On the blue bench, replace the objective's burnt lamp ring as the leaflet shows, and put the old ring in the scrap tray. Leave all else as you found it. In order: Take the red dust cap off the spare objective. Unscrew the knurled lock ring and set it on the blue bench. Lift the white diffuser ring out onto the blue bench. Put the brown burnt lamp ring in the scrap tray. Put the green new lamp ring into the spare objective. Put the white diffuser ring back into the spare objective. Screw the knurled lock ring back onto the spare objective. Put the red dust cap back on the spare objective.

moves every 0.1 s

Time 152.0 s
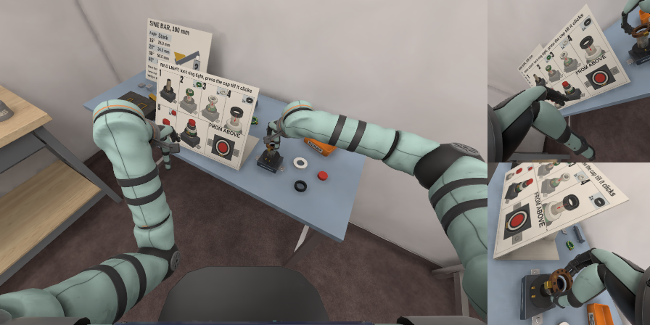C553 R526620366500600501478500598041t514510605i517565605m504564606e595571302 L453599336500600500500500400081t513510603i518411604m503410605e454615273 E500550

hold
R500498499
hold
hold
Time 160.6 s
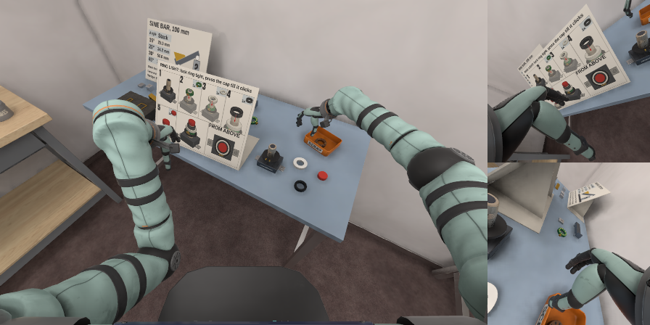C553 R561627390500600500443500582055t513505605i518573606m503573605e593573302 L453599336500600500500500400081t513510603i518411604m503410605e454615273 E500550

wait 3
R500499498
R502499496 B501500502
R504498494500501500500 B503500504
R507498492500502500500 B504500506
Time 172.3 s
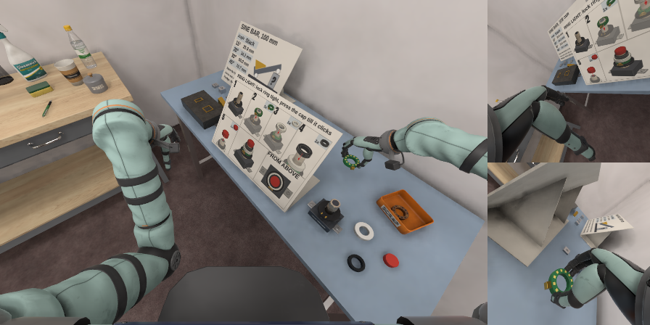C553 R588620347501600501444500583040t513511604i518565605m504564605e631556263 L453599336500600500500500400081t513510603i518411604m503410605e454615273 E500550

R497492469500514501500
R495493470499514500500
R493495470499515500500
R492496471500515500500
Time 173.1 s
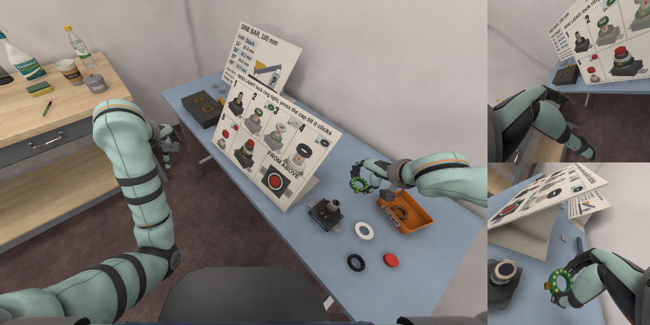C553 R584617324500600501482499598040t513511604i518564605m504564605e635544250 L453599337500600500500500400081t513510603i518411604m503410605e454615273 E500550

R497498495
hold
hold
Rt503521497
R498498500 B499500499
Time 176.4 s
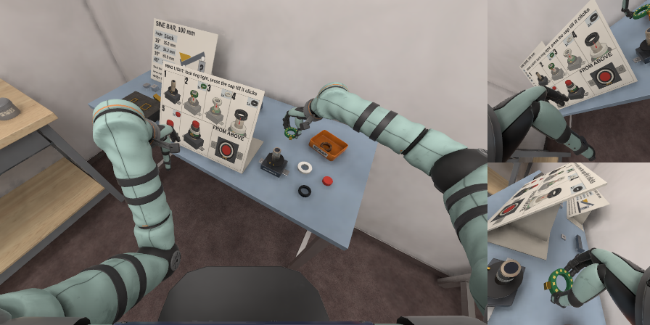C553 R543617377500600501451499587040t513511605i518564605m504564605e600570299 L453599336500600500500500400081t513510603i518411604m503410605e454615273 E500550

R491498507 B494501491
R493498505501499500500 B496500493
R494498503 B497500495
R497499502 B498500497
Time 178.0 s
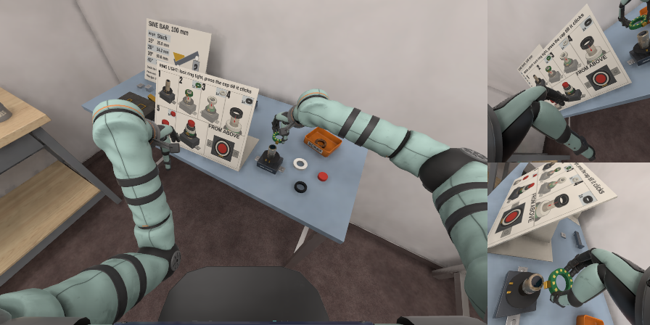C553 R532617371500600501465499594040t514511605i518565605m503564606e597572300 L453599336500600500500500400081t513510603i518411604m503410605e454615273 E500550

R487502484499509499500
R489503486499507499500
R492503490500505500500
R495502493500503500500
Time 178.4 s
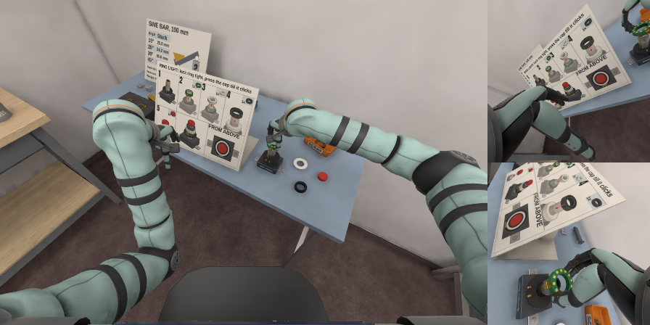C553 R527619365501600501476499597040t513511605i518565605m503564606e595574300 L453599336500600500500500400081t513510603i518411604m503410605e454615273 E500550

hold
hold
R500499499
hold
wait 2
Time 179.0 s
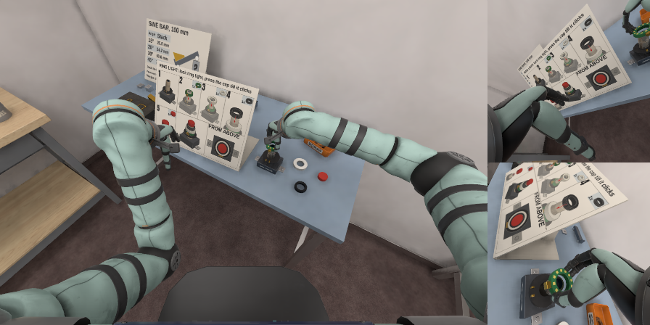C553 R526619364501600500477500597040t513511605i518565605m503564606e595575300 L453599336500600500500500400081t513510603i518411604m503410605e454615273 E500550

R500499499500501500500
R500500500
R500500500500501500500
R500500500
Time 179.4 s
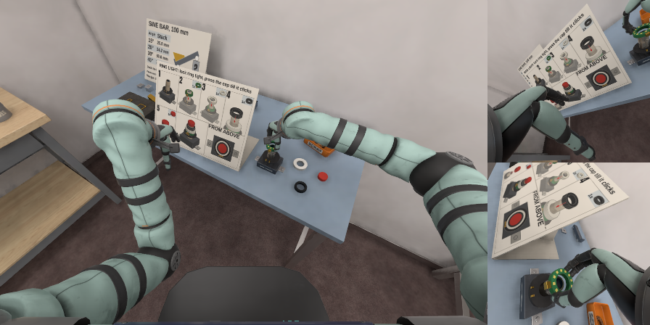C553 R527620365500600500479500598040t513511605i518565605m503564606e594575301 L453599336500600500500500400081t513510603i518411604m503410605e454615273 E500550

R499501500
R499502499
R500502499
R500501499
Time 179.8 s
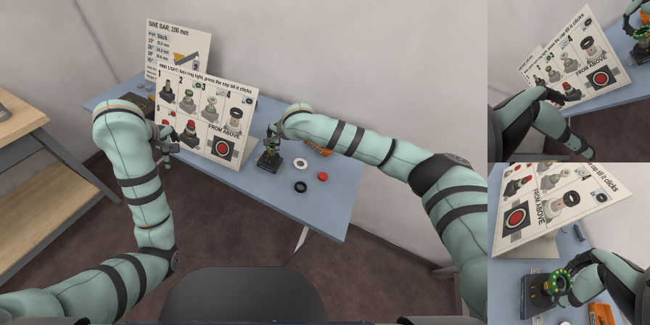C553 R527622365501600500479500598040t513511605i518565605m503564606e594576300 L453599336500600500500500400081t513510603i518411604m503410605e454615273 E500550

R499501499
R499501499
R500502499
R500503499
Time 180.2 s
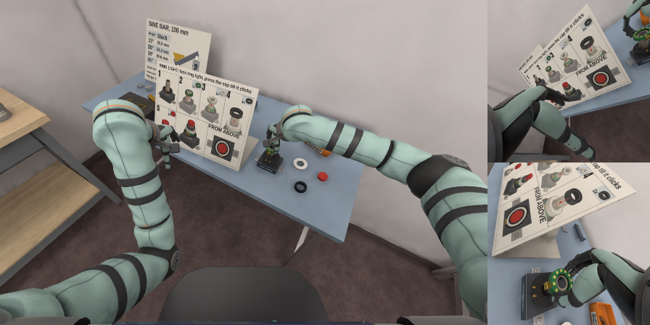C553 R527623365501600500479500598040t513511605i518565605m503564606e594576300 L453599336500600500500500400081t513510603i518411604m503410605e454615273 E500550

R499503499
R499503499
R500504499
R500504499
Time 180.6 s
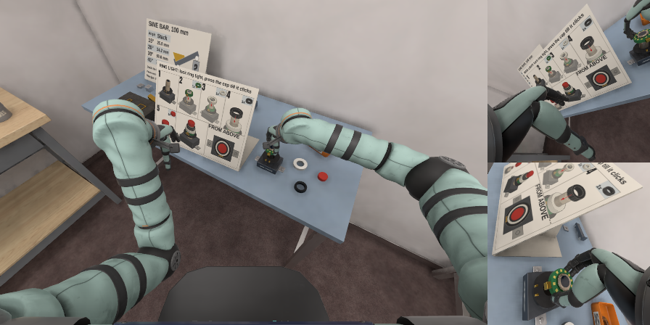C553 R527625365501600500479500598040t513511605i518565605m503564606e593578300 L453599336500600500500500400081t513510603i518411604m503410605e454615273 E500550

R499503499
R499503499
R500504499
R500504498
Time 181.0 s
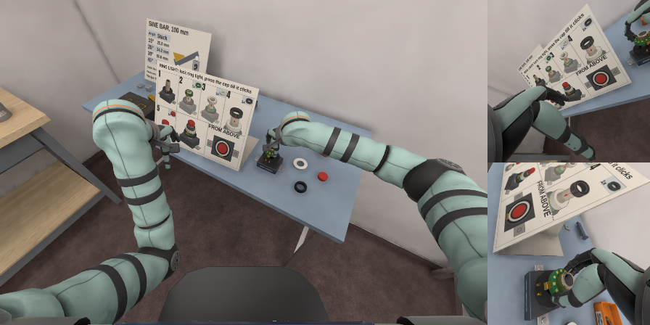C553 R527628365500600500479500598040t513511605i518565605m503564606e593579299 L453599336500600500500500400081t513510603i518411604m503410605e454615273 E500550

R500504499
R500504499
R500503499
R500502499
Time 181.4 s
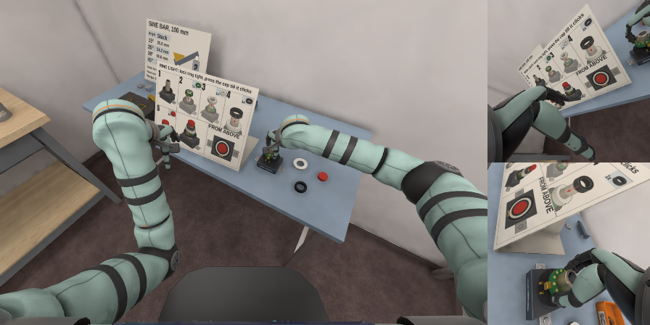C553 R527630365501600500479500598040t513511605i518565605m503564606e593580299 L453599336500600500500500400081t513510603i518411604m503410605e454615273 E500550

R500502499
R500502499
R499501499
hold
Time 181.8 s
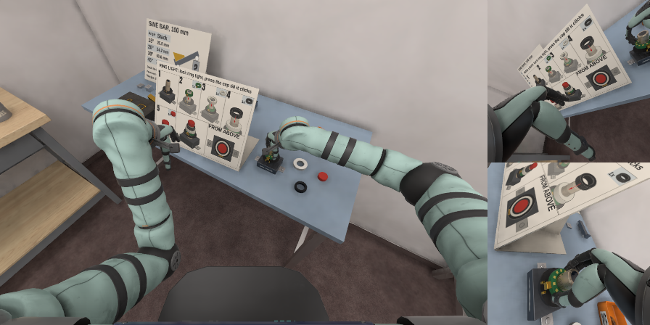C553 R527631365500600500479500598040t513511605i518565605m503564606e592581299 L453599336500600500500500400081t513510603i518411604m503410605e454615273 E500550

R500499499
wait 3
R499499499
R499500499
R500501499t503520496i499487497
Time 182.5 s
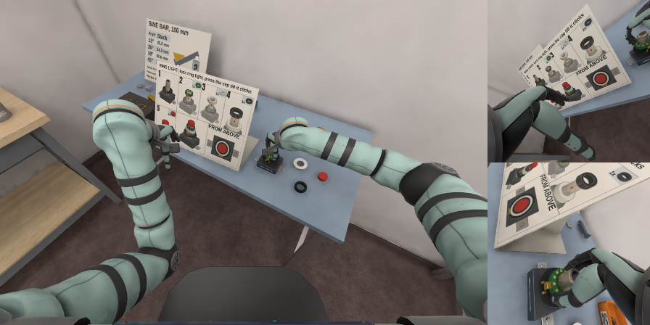C553 R526632365501600500479500598040t513511605i518565605m503564606e592581299 L453599336500600500500500400081t513510603i518411604m503410605e454615273 E500550

R500501499
R499501499
R499501499
hold
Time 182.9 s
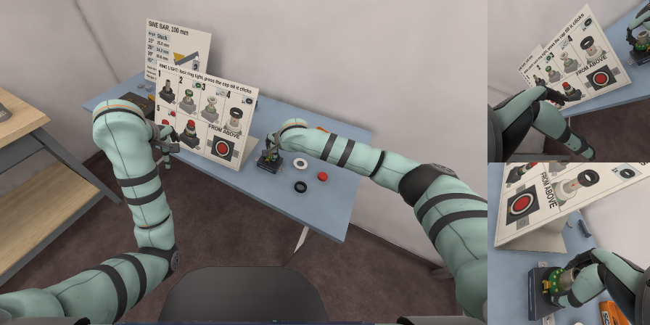C553 R527633365501600500479500598040t514511605i518564605m503564606e592582299 L453599336500600500500500400081t513510603i518411604m503410605e454615273 E500550

R499500498
R499501498
hold
R499500499
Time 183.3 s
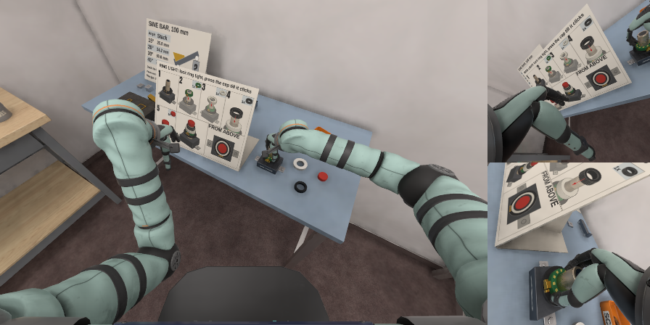C553 R527634365501600500479500598040t514511605i518564605m503564606e592582298 L453599336500600500500500400081t513510603i518411604m503410605e454615273 E500550

R499500499
hold
R499501499
R499502499
R499498499
R500498499t501521496
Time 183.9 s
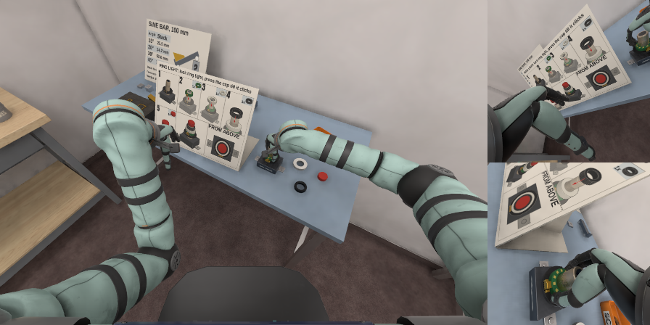C553 R526634365500600500479500598040t513511605i518564605m503563605e592582299 L453599336500600500500500400081t513510603i518411604m503410605e454615273 E500550

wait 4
Rt501517498i499490499m501495499
Rt500506500i500496500m500498500
Rt500499500i500501500m500501500
Rt500499500m500501500
Rt500499500i500502500m500502500
Rt500498500i500502500m500502500
Rt500495500i500505500m500506500
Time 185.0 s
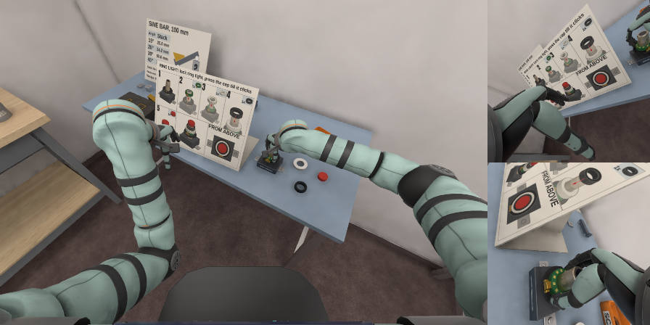C553 R527634365501600500479500598045t513508605i518567605m503566606e592582298 L453599336500600500500500400081t513510603i518411604m503410605e454615273 E500550

Rt500494500i500507500m500508500
Rt500497500
Ri500503500
hold
Rt500501500
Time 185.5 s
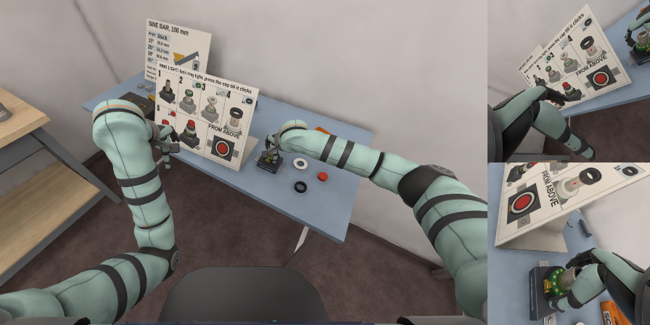C553 R527634365501600500479500598056t513505605i518573605m503574606e592582298 L453599336500600500500500400081t513510603i518411604m503410605e454615273 E500550

hold
hold
R499494498t500495500i500506500m500505500
R499489498t500494500m500506500
R499482499
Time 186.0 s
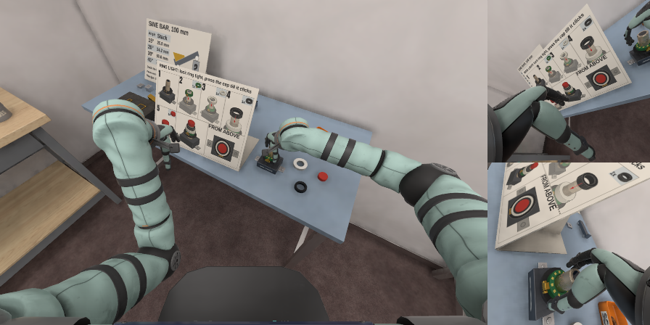C553 R526631365501600500479500598065t513501605i518578605m503578606e592581299 L453599336500600500500500400081t513510603i518411604m503410605e454615273 E500550

R500475500
R500469499
R502467498
R513473498500499500500
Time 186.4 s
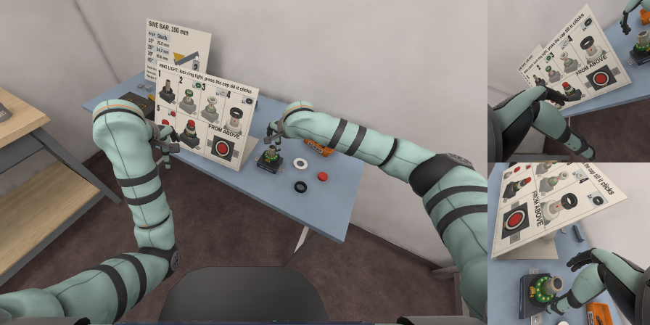C553 R527620365501600501479500598068t513499605i518579605m503579606e594576300 L453599336500600500500500400081t513510603i518411604m503410605e454615273 E500550

R524482497500497500500
R532491497500496500500
R535498497499496500500
R534506496499496500500
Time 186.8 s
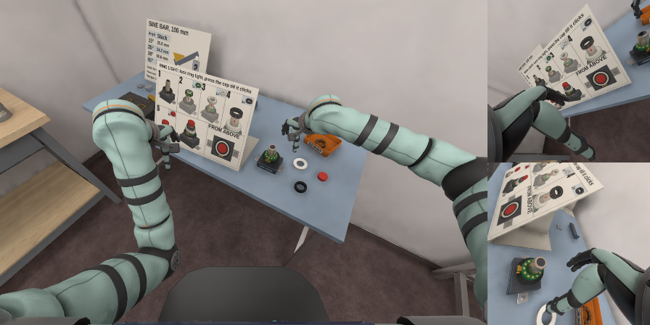C553 R542616364500600500473500596068t513499605i518579605m503579606e605572295 L453599336500600500500500400081t513510603i518411604m503410605e454615273 E500550

R533513498500496500500
R527520498500496500500
R521525498500497500500
R514529498500497500500
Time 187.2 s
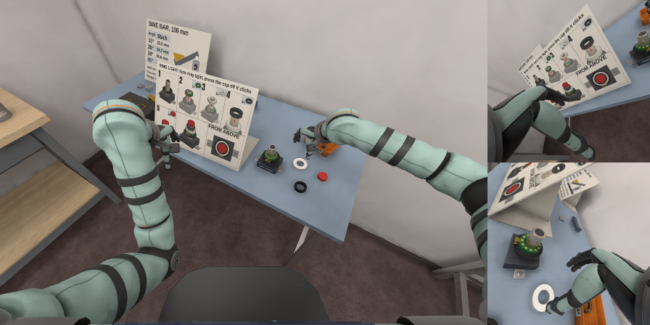C553 R553626363500600500467500595068t513499605i518579605m503579606e611574288 L453599336500600500500500400081t513510603i518411604m503410605e454615273 E500550

R509532498500496500500
R505530498
R502525499
R499517499
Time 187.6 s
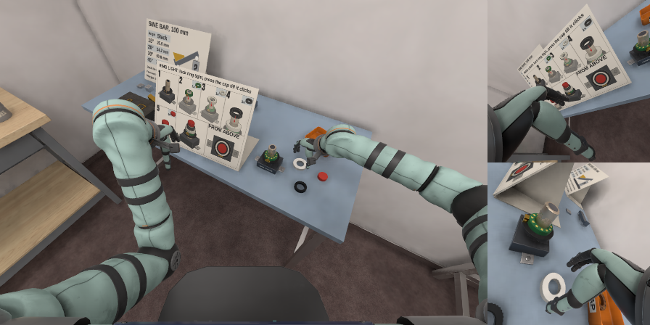C553 R555639363500600500464500593068t513499605i518579605m503579606e610580286 L453599336500600500500500400081t513510603i518411604m503410605e454615273 E500550

R499510499
R499504499
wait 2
Rt500502500i500498500m500498500
Rt500503500i500497500m500500499
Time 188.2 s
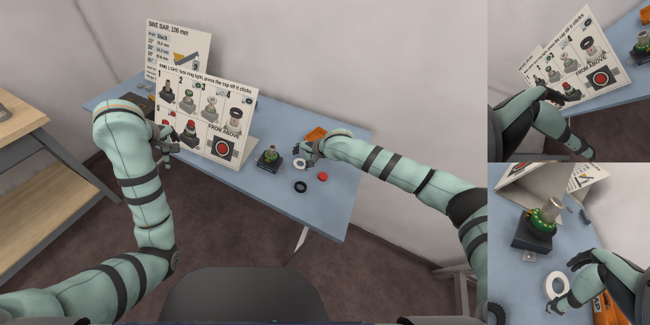C553 R555641363500600500465500594067t513499605i518579605m503579606e609582285 L453599336500600500500500400081t513510603i518411604m503410605e454615273 E500550

R500499499t500509501i500493501m500497500
R500501499t500501500i500499500m500500499
R500501499i500501500m500499500
R500502499
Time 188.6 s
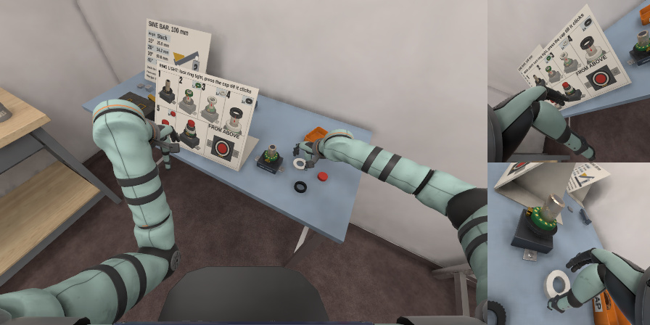C553 R555642363500600500465500593062t513503605i518576606m503578605e609582285 L453599336500600500500500400081t513510603i518411604m503410605e454615273 E500550

R500502500
R500502500
R499502499
R499503498
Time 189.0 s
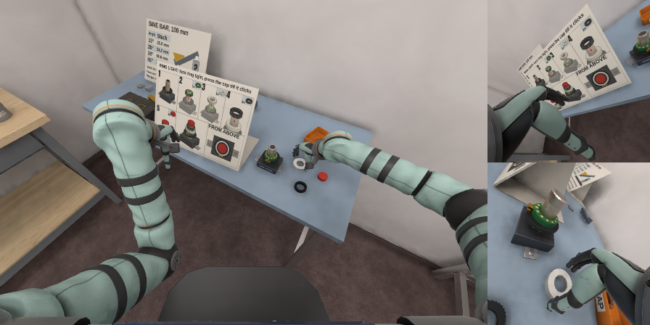C553 R555644363500600500465500594063t513502605i518577605m503578605e609583285 L453599336500600500500500400081t513510603i518411604m503410605e454615273 E500550

R499503499
R499502499
R499502499500499500500
hold
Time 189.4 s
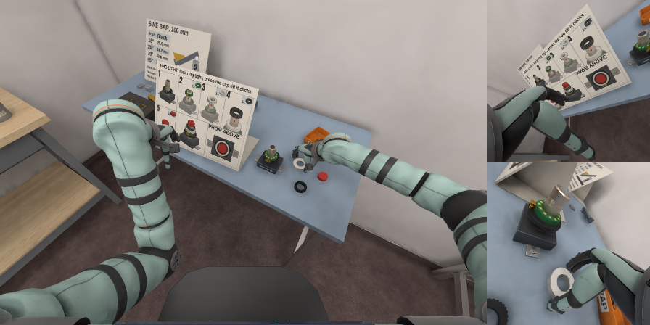C553 R555646363500600500464500593063t513502605i518577605m503578605e608584285 L453599336500600500500500400081t513510603i518411604m503410605e454615273 E500550

R500500499
hold
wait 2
Rt500504500i500496500m500495500
hold
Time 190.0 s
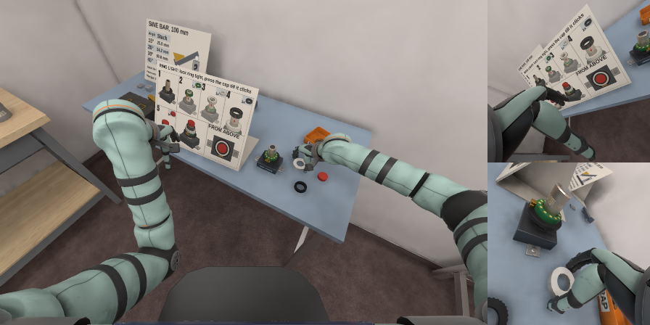C553 R556646363500600500464500593060t513503605i518575605m503575605e608584285 L453599336500600500500500400081t513510603i518411604m503410605e454615273 E500550

Ri500496500m500495500
Rt500504500i500495500m500495500
Rm500495500
Rt500504500i500495500m500495500
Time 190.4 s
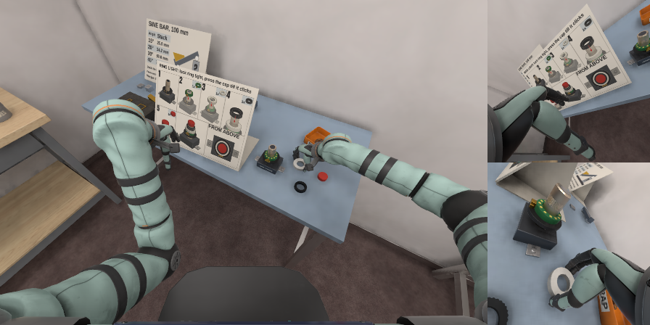C553 R556646363500600500464500593050t513507605i518570605m503569605e608584285 L453599336500600500500500400081t513510603i518411604m503410605e454615273 E500550

Rt500504500i500495500m500495500
Rt500499500i500495500m501500500
Rt500506500i500497500m500498500
Rt500514499i499493499m500496499
Rt501522497i499490498m500494498
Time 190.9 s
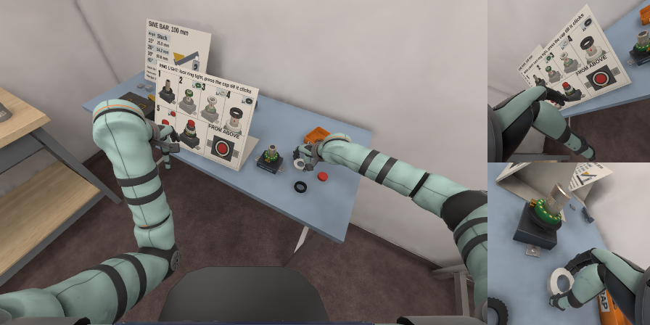C553 R556646363500600500464500593048t513507605i518568606m503568605e608584285 L453599336500600500500500400081t513510603i518411604m503410605e454615273 E500550

Rt501520497
Rt501521497i500487498m500492498
Rt501520497
Rt501519497
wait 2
R499494499
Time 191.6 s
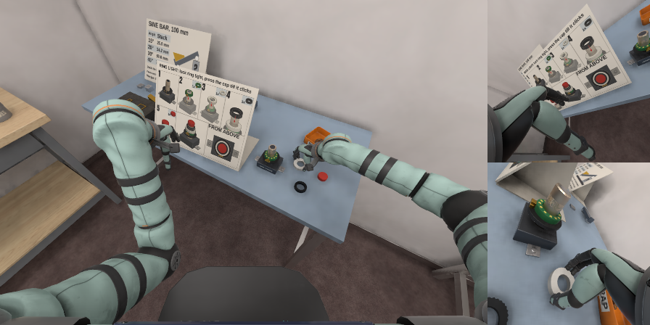C553 R556646363500600500464500593046t513509605i518567605m503568605e608584285 L453599336500600500500500400081t513510603i518411604m503410605e454615273 E500550

R499489499
R499483499
R498476499
R497470499
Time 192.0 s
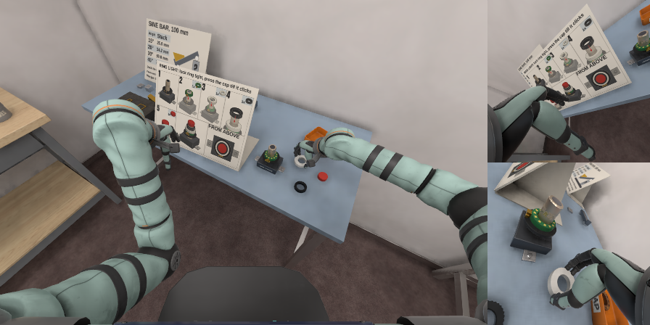C553 R555639363500600500464500593046t513509605i518567605m503568605e610581285 L453599336500600500500500400081t513510603i518411604m503410605e454615273 E500550

R494467499
R492466499
R489468499
R484471500
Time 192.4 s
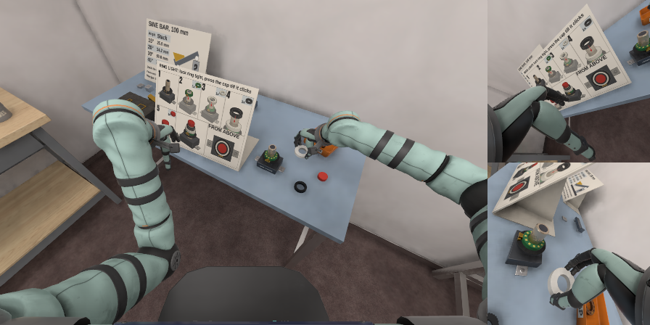C553 R552625363500600500464500593046t513509605i518567605m503568605e611575288 L453599336500600500500500400081t513510603i518411604m503410605e454615273 E500550

R478476500
R473481500
R470486500501500499500
R468492500
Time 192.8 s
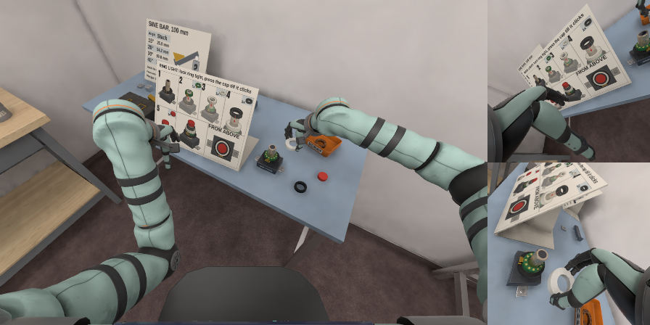C553 R541617364500600500464500593046t513509605i518567605m503568605e606572294 L453599336500600500500500400081t513510603i518411604m503410605e454615273 E500550

R467497501500500500500e478501516
R471501501
R477504500
R485506499
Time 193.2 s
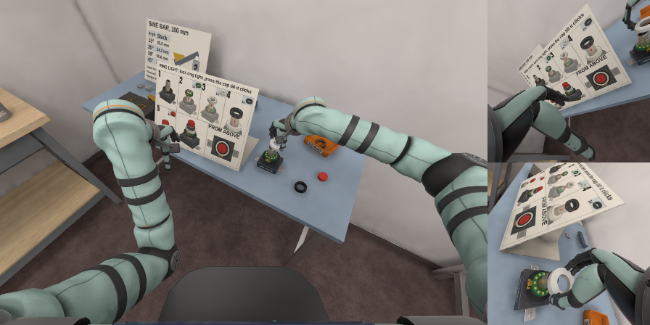C553 R529618364500600500464500593046t513509605i518567605m503568605e598574299 L453599336500600500500500400081t513510603i518411604m503410605e454615273 E500550

R491505499
R496502499
R499500499
hold
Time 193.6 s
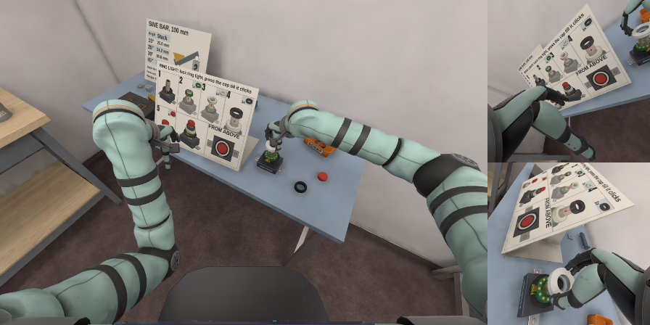C553 R526620365500600500464500593046t513509605i518567605m503568605e596575300 L453599336500600500500500400081t513510603i518411604m503410605e454615273 E500550

hold
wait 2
R499499500
R499500500
Rt500520497i499487498m501492499
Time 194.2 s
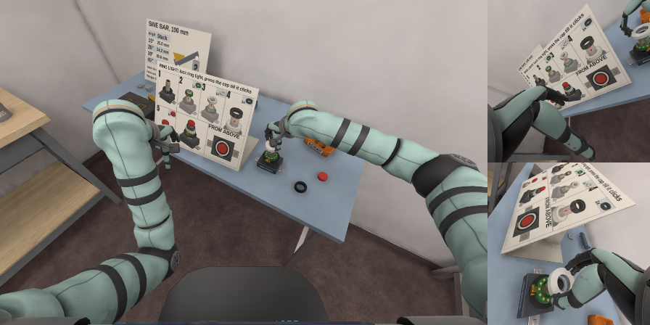C553 R526621365500600500464500593046t513509605i518567605m503568605e595575300 L453599336500600500500500400081t513510603i518411604m503410605e454615273 E500550

R499500499
R500501499
R500501499
R499501498
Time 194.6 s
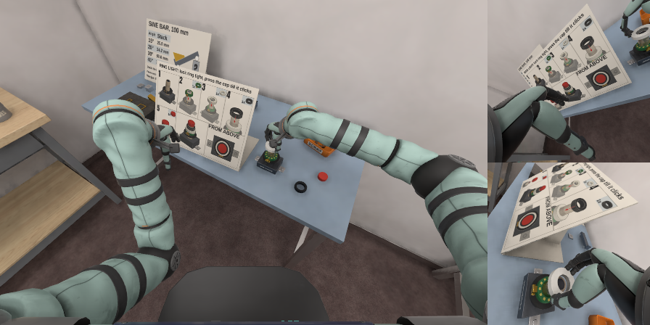C553 R526622365500600500464500593046t513509605i518567605m504568605e595576300 L453599336500600500500500400081t513510603i518411604m503410605e454615273 E500550

R499502498
R500502499
R500502499
R500503499
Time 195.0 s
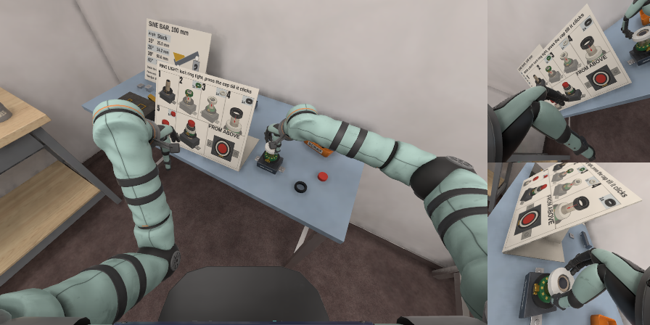C553 R526623365500600500464500593046t513509605i518567605m504568605e595577299 L453599336500600500500500400081t513510603i518411604m503410605e454615273 E500550

R500504499
R500504499
R500504499
R500504499
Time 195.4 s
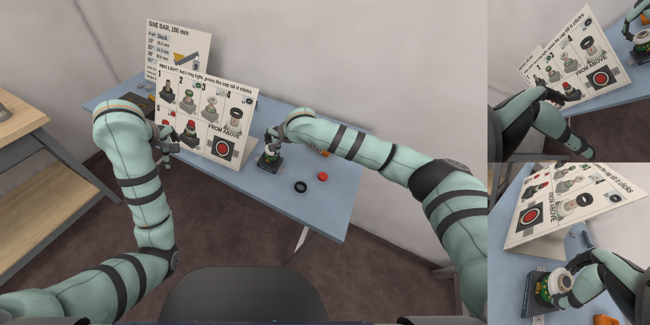C553 R526626365500600500464500593046t513509605i518567605m504568605e595578299 L453599336500600500500500400081t513510603i518411604m503410605e454615273 E500550

R500504499
R500504500
R500503500
R500503499
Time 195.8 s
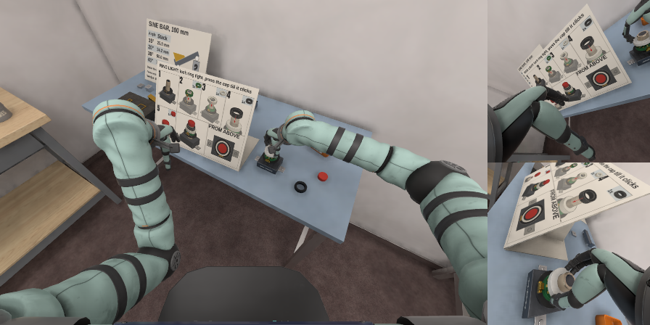C553 R526628365500600500464500593046t513509605i518567605m504568605e594579299 L453599336500600500500500400081t513510603i518411604m503410605e454615273 E500550

R500503499
R500502500
R500501500
R500501499
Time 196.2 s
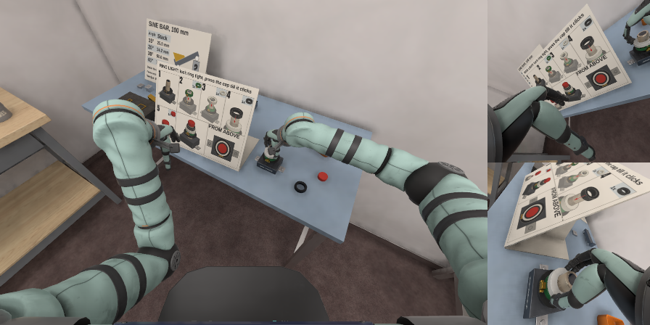C553 R526629365500600500464500593046t513508604i518567605m504567605e594580299 L453599336500600500500500400081t513510603i518411604m503410605e454615273 E500550

R500501500
R500501500
hold
R500500499
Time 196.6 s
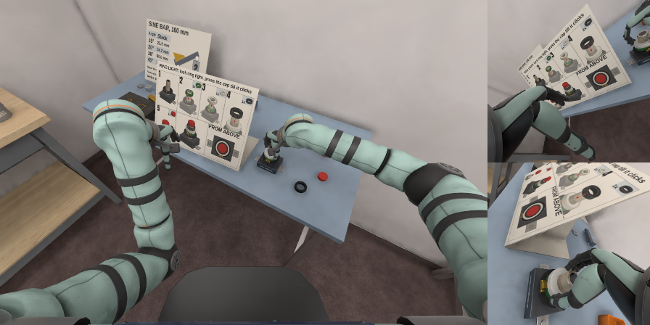C553 R526630365500600500464500593046t513508604i518567605m504567605e594580298 L453599336500600500500500400081t513510603i518411604m503410605e454615273 E500550

R500500499
R500500499
R500500499
R500500499
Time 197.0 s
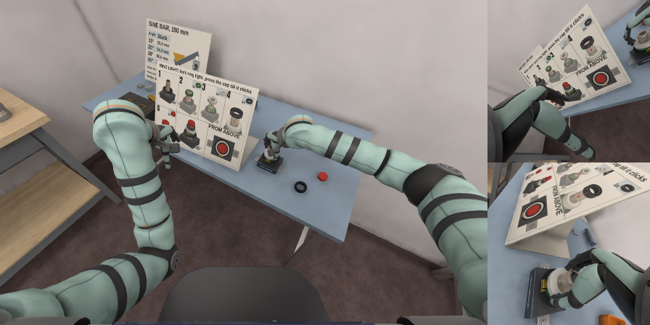C553 R526631365500600500464500593046t513508604i518567605m504567605e594581298 L453599336500600500500500400081t513510603i518411604m503410605e454615273 E500550

R500501499
hold
R500499499
hold
hold
R500499499
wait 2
Rt501520498i499489499
Rt501510500i499495500m500497500
Rt500499500i500501500m500500501
Rm500501500
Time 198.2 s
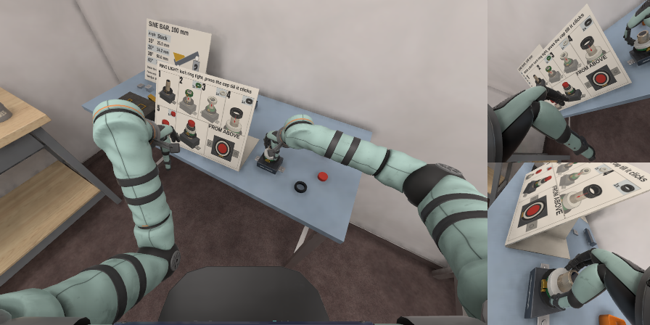C553 R526631365500600500464500593049t513507605i518568605m504568606e594581298 L453599336500600500500500400081t513510603i518411604m503410605e454615273 E500550

Rt500499500i500501500m500502500
Rt500498500i500502500m500502499
Rt500497500i500503500m500503500
Rt500494500i500508500m500507500
Rt500496500
Rt500498500i500505500
